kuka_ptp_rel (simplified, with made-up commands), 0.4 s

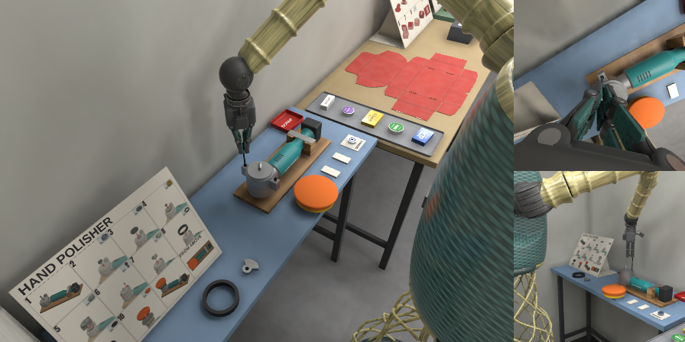R joints 115 28 44 105 106 54 107, 720 -110 200, 0 -1 -100, -70 -71 0, 4. Torso joints 806. Base. Camera 162 527 929, 44 -55 -71, -80 -59 -4

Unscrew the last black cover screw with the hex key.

PTP_REL {A1 -0.46, A2 0.83, A3 0.83, A4 0.52, A5 -1.39, A6 0.62, A7 -11.58}
GRIP(0.0)
